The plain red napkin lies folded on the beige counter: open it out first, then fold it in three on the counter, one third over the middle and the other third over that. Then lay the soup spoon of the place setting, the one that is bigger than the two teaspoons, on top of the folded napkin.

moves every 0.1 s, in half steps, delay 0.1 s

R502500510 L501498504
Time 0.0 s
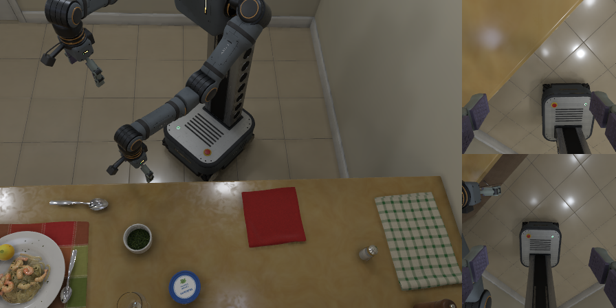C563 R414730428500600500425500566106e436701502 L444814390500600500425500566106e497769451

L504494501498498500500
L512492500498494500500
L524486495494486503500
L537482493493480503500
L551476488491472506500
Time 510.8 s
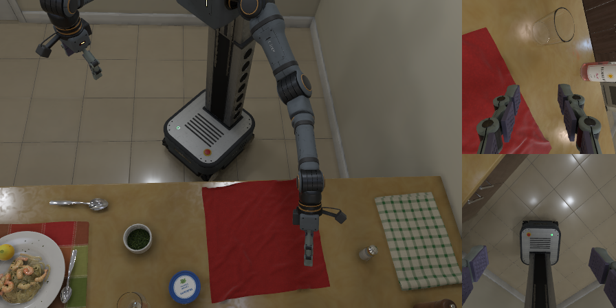C563 R414722428500600500425500566106e436693502 L579779312509570429470434431044e570743435

L438508536522536477500
L438510538522536477500
L441510540522536477500
L441510542522536477500
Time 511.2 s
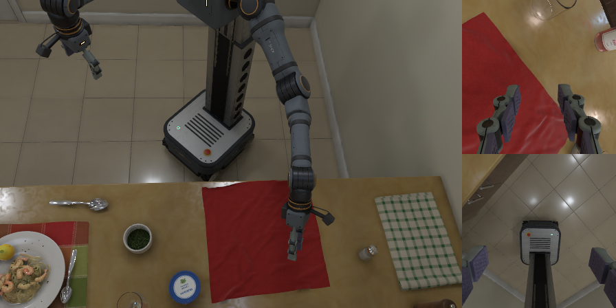C563 R414722428500600500425500566106e436693502 L570780317505576436450446432044e569744435

L443510544522536477500
L443508544522538477500
L446510547521538480500
L446510547521538482500
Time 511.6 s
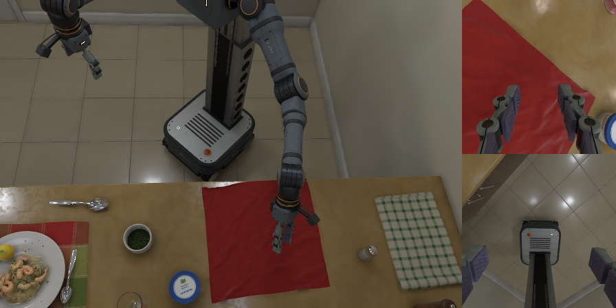C563 R414722428500600500425500566106e436693502 L561782322503583444432461438044e568746435

L445510551519540482500
L445510551517540484500
L443512554518542486500
L444512556516542489500
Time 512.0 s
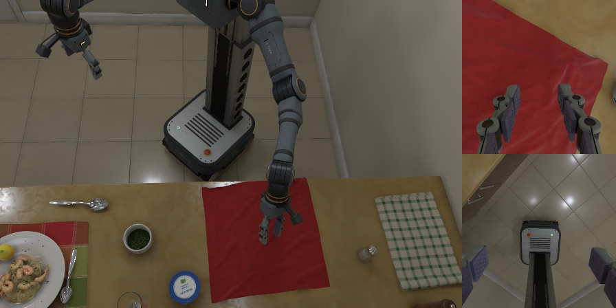C563 R414722428500600500425500566106e436693502 L553784329501588452417474450044e567748436

L444512556516544489500
L444512558516544489500
L442512558518544488500
L440514558518542488500
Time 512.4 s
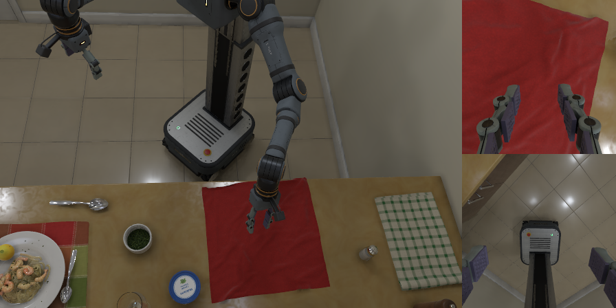C563 R414722428500600500425500566106e436693502 L544787336497591460407483468044e568750437

L438514557518542488500
L438514557516542489500
L436516559516544489500
L438516561516544489500
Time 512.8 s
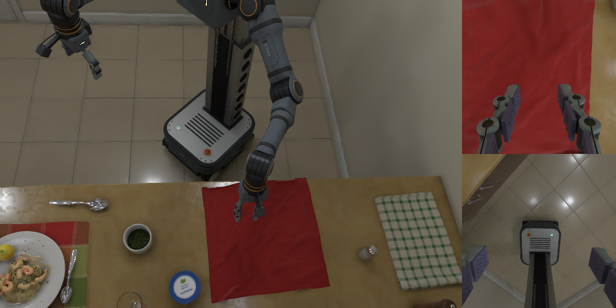C563 R414722428500600500425500566106e436693502 L535789345495595469401492489044e565753437

L438518561516544489500
L440518558516542489500
L440520558516542487500
L440524558518542486500
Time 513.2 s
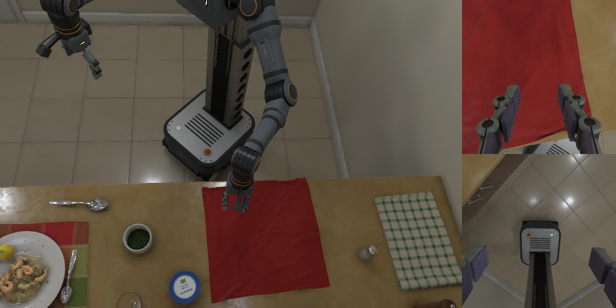C563 R414722428500600500425500566106e436693502 L526792353495597478401498511044e561756438

L440526558518544486500
L440530558518544488500
L442538560517544493500
L447546561517542495500
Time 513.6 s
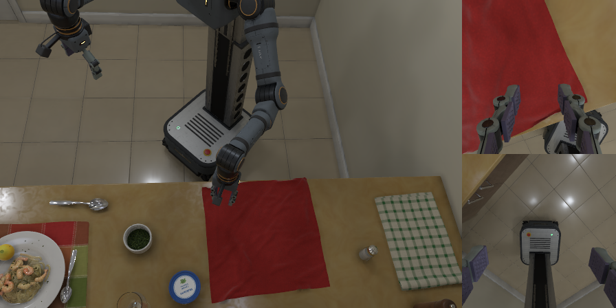C563 R414722428500600500425500566106e436693502 L517796361498599487406503533044e554761439

L457552561516540497500
L464552556516536497500
L471544548512528498500
L477536537510522498500
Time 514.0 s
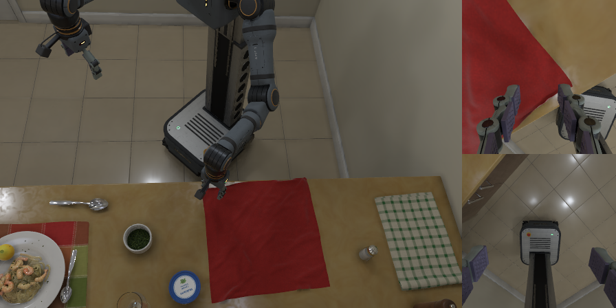C563 R414722428500600500425500566106e436693502 L509804370499600496415501553044e549766441

L487522525
hold
L498502509
hold
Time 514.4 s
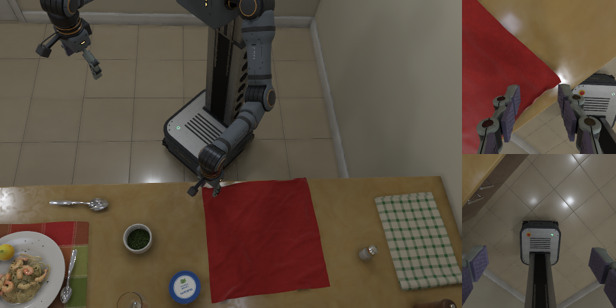C563 R414722428500600500425500566106e436693502 L506809374500600500420500560044e547769443

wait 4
L500498502
L502498502
hold
hold
hold
L500500502
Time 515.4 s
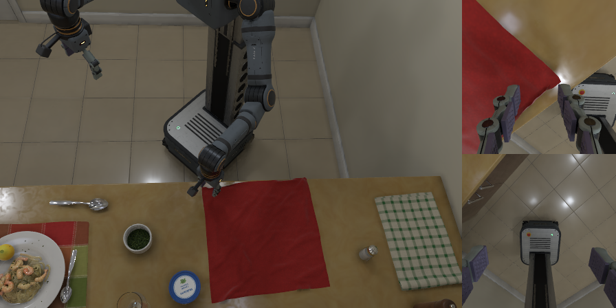C563 R414722428500600500425500566106e436693502 L506809374500600500420500561044e547769443

L500506502
L500512502
L501518504
L501524504
L503528504
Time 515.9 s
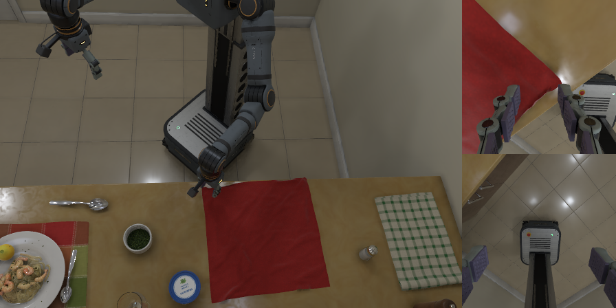C563 R414722428500600500425500566106e436693502 L507811374500600500420500560044e547769443

L503528504
L502526502
L500520502
L500514502
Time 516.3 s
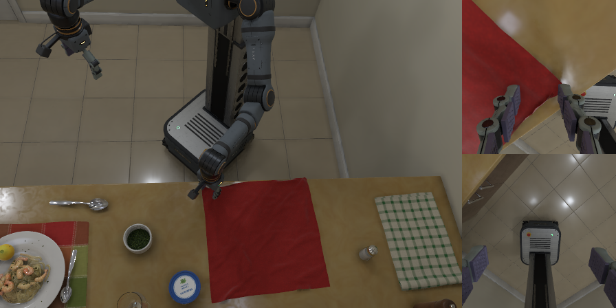C563 R414722428500600500425500566106e436693502 L507815374500600500420500560044e546770444

L501508504
hold
hold
hold
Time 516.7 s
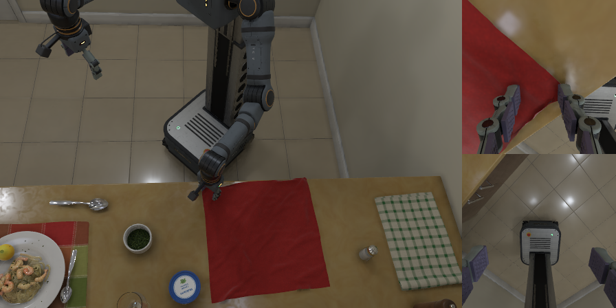C563 R414722428500600500425500566106e436693502 L507818374500600500420500561044e546771445

L500500502
L500502502
hold
hold
L499498504
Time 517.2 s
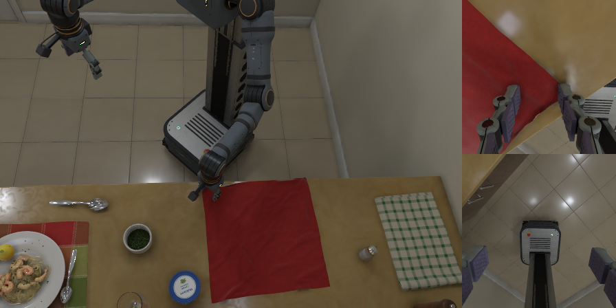C563 R414722428500600500425500566106e436693502 L507818374500600500420500560044e546771445

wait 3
L500498502
L500500502
hold
hold
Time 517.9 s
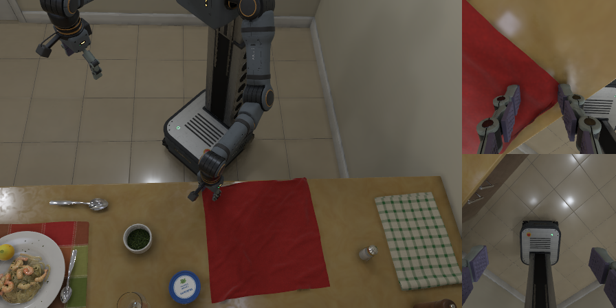C563 R414722428500600500425500566106e436693502 L507818374500600500420500560044e546771445

L501498504
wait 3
L501500504
hold
hold
L510500498500500500490
L515500493500500500490
L517500491500500500490
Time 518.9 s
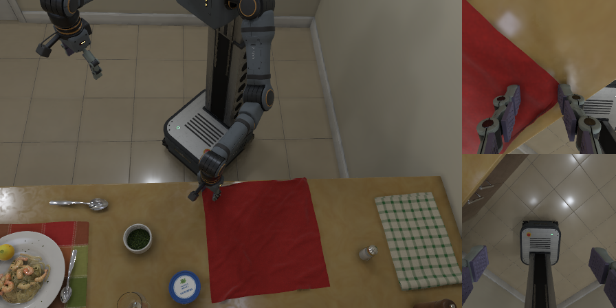C563 R414722428500600500425500566106e436693502 L507819374500600500420500561040e546771445

L511502496500500500490
L506502499
hold
hold
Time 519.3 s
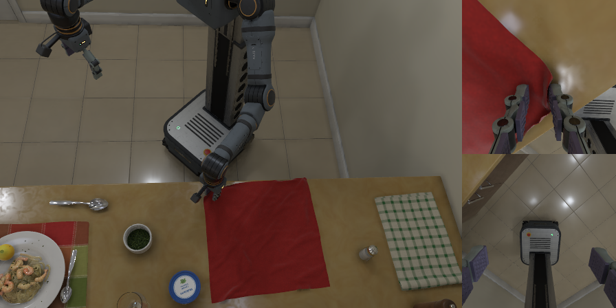C563 R414722428500600500425500566106e436693502 L509818372500600500420500560024e547770444

L501502504500500500497
hold
hold
L507502497500500500490
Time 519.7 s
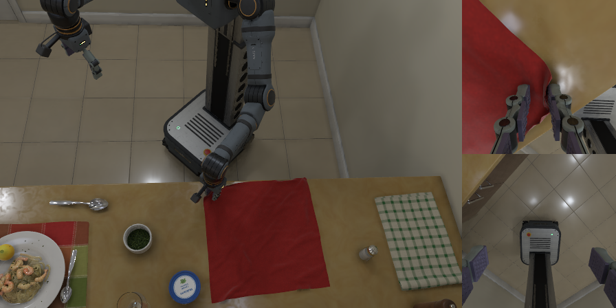C563 R414722428500600500425500566106e436693502 L509818372500600500420500560021e547770444

L515502491500500500490
L515502491500500500494
L511502496500500500495
L506502501500500500495
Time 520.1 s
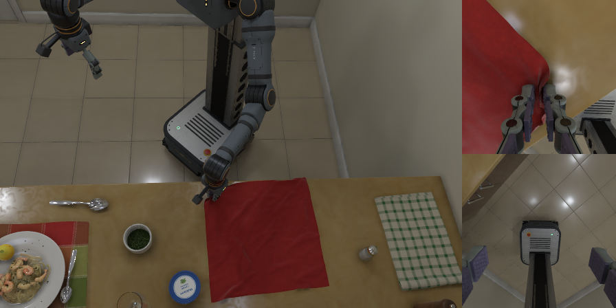C563 R414722428500600500425500566106e436693502 L510819371499600500420499561011e547769444

L502502502500500500495
L501500504
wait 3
L502492502500504500500
L506482499498508500500
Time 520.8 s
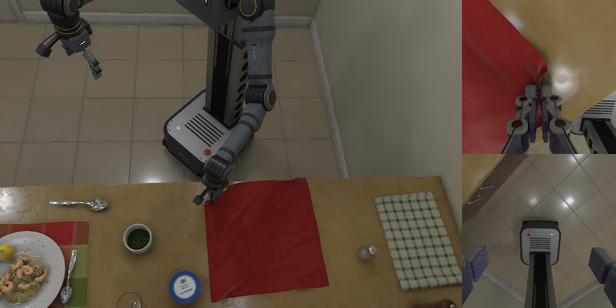C563 R414722428500600500425500566106e436693502 L511819371499600500420499561003e547769444

L509470494498514500500
L512458488496520499500
L517454482494526499500
L520454476489532498500
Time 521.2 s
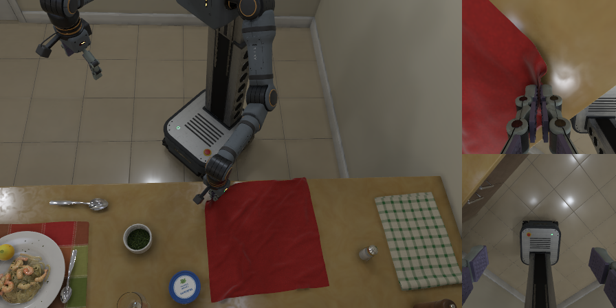C563 R414722428500600500425500566106e436693502 L512816370499600500424500565003e549768443

L525458471487536498500
L526462466485538499500
L528468464484538499500
L528472464484538499500
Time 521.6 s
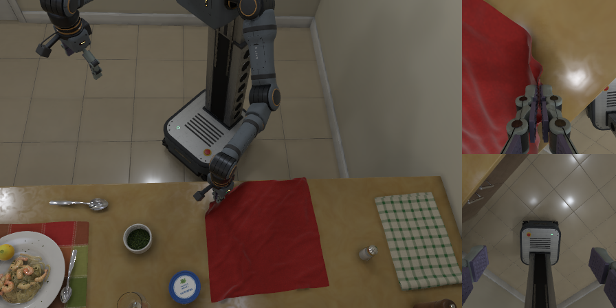C563 R414722428500600500425500566106e436693502 L515810365500600494436504577003e551765441

L526478466483538497500
L524482467483538495500
L520486468482538493500
L520488466480536494500
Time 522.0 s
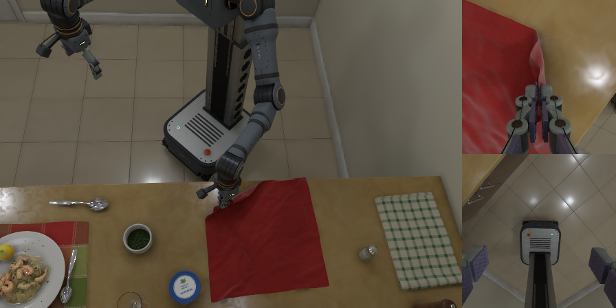C563 R414722428500600500425500566106e436693502 L519806359498599486453511587003e554763440

L516490466480536494500
L516490466480536494500
L512492469482534493500
L511492473485530495500
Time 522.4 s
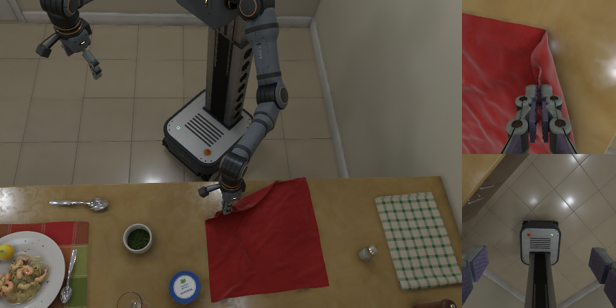C563 R414722428500600500425500566106e436693502 L522805354498597477471521593003e556762440

L506494480487524496500
L503494485491518496500
L500496492493512497500
hold
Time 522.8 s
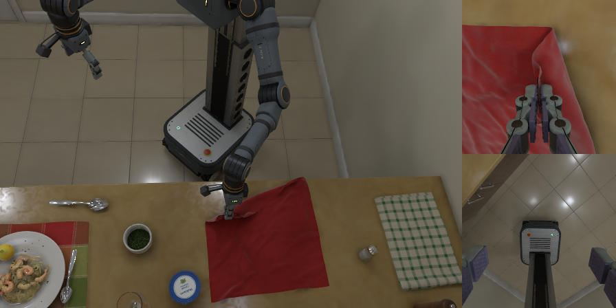C563 R414722428500600500425500566106e436693502 L523805350497596471485528595003e558762440

L500496502
hold
hold
hold
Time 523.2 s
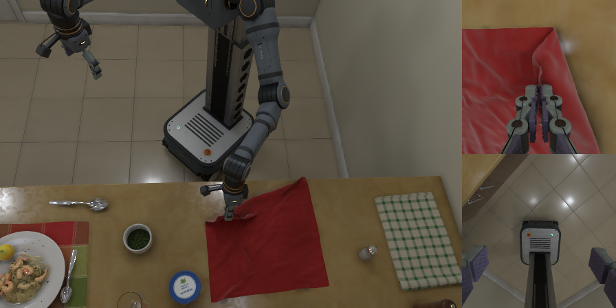C563 R414722428500600500425500566106e436693502 L523805349497595470488530595003e558762440

L500498500498504498500
L501498494495508497500
L501500485493514495500
L502500479488522492500
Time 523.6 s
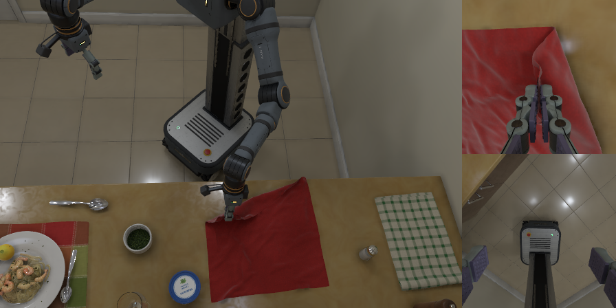C563 R414722428500600500425500566106e436693502 L523805348497595469490531595003e558762440

L501502473484528491500
L498504470481532487500
L496508466481534487500
L493508465481536485500
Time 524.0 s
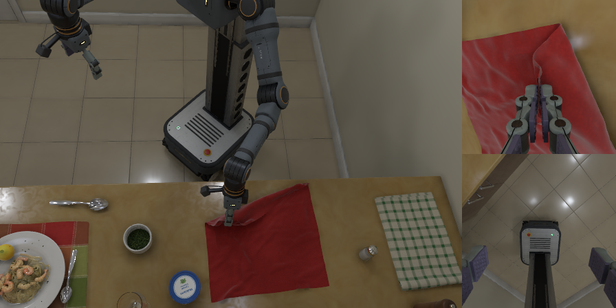C563 R414722428500600500425500566106e436693502 L523806344497593462505538592003e557762440

L491510465481538485500
L489510465480538483500
L487512464482538483500
L485514464484536481500
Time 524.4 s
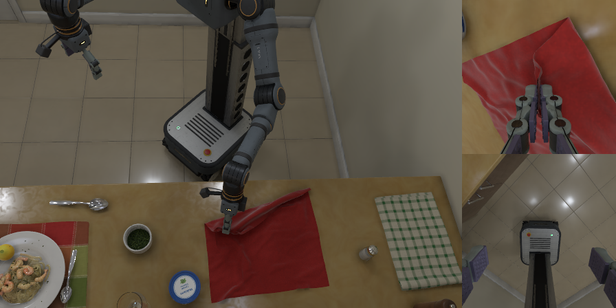C563 R414722428500600500425500566106e436693502 L522808338496589455526545586003e554763440

L483518465484536481500
L479520467486536480500
L478522470486534482500
L479522474487530484500
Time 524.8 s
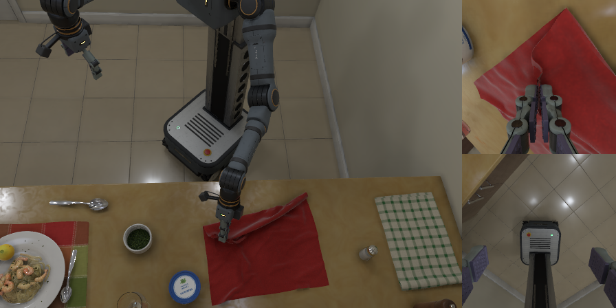C563 R414722428500600500425500566106e436693502 L519811332495586449545547576003e549763439

L482520479489522486500
L485516487492516489500
L491508494495510493500
L494504499
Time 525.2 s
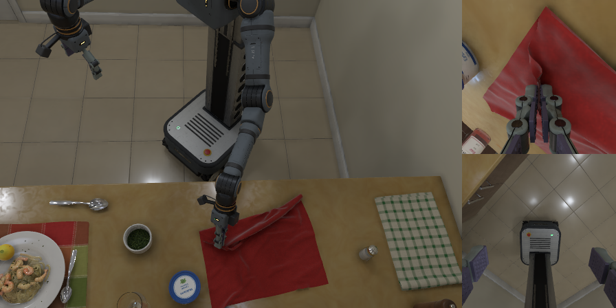C563 R414722428500600500425500566106e436693502 L516814328495584446557547567003e544763438

hold
hold
hold
hold
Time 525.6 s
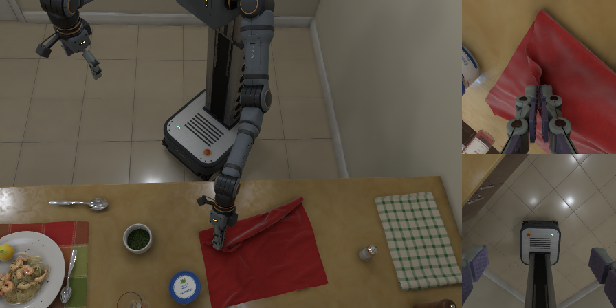C563 R414722428500600500425500566106e436693502 L516815328494583445559547565003e542763438

hold
L499494504498500500540
L498492502500500500540
L498490498500500500540
L495490497500500500535
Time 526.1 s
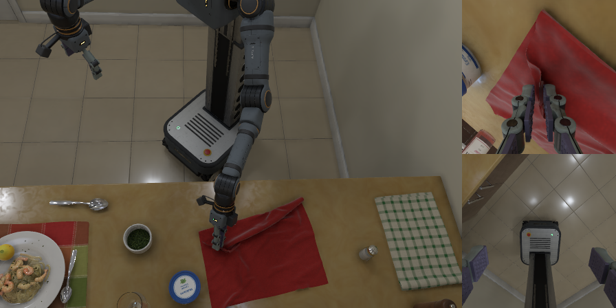C563 R414722428500600500425500566106e436693502 L516815328494583445559547565017e542763438

L493490495
L493490495
hold
hold
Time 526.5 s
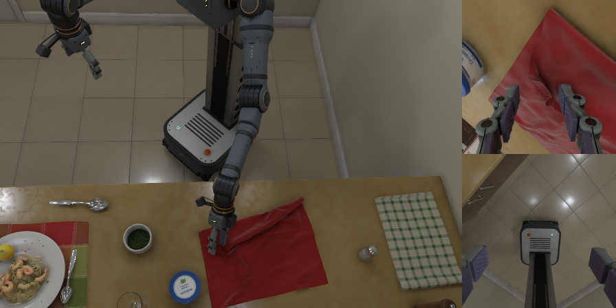C563 R414722428500600500425500566106e436693502 L515814326494583445559547565045e541761437

hold
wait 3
L498498502498498502500
L498498498495498507500
L493498493494496509500
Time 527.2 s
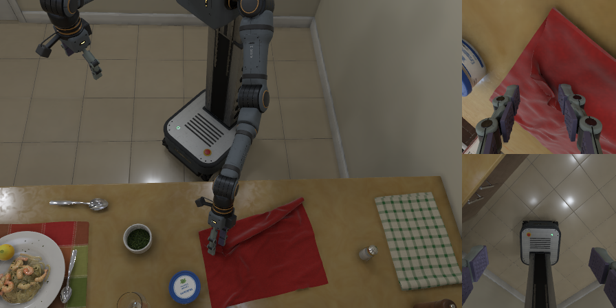C563 R414722428500600500425500566106e436693502 L515814326494583445559548565045e540761436

L491496487490496512500
L486496482488496512500
L484494479486498511500
L481496477485498509500
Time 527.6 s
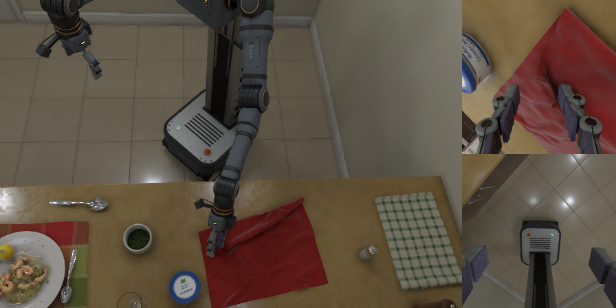C563 R414722428500600500425500566106e436693502 L513814324491580441555553565045e540761436

L479494478485498509500
L480494479487498507500
L482492483487500507500
L486492489491500506500
